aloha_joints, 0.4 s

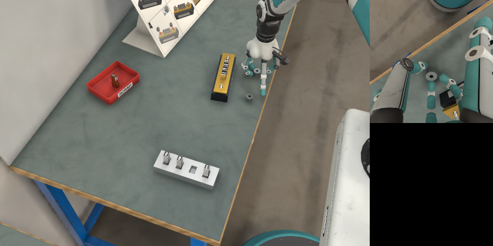R joints 57 67 78 0 35 -60, 391 -511 873, 0 0 -100, 100 5 0, 37, tips 0 -26 147, 110 -36 132, 16 22 147, -16 21 147, -113 -37 129. Torso joints 863. Base. Camera 305 443 1783, 21 -57 -80, -94 -35 0
[0.996, 1.166, 1.357, 0.002, 0.613, -1.046, 0.23, 0.000, -0.026, 0.147, 0.110, -0.036, 0.132, 0.016, 0.022, 0.147, -0.016, 0.021, 0.147, -0.113, -0.037, 0.129, 0.863, 0.000, 0.000, 0.000]

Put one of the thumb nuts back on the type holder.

[0.996, 1.165, 1.360, 0.002, 0.611, -1.046, 0.19, 0.000, -0.022, 0.148, 0.114, -0.037, 0.127, 0.014, 0.020, 0.147, -0.014, 0.019, 0.147, -0.113, -0.037, 0.129, 0.863, 0.000, 0.000, 0.000]
